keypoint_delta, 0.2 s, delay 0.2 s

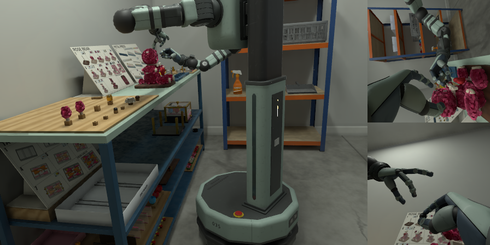R -126 59 1592, -75 10 -65, -46 -79 40, 3, tips 14 29 104, 13 52 106, 6 37 56, -8 35 50. L -146 5 1544, -42 71 57, -67 18 -72, 70, tips 16 -12 105, 18 -62 106, 4 -127 87, -15 -120 83. Base. Camera 1026, -2 28 96, 100 7 0

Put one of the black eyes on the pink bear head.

R513497492468502541477507536t501506498i501494499m500500501r500500500 L501500500502499503496501497t500500500i500501500m500500500r500501501 B500500500
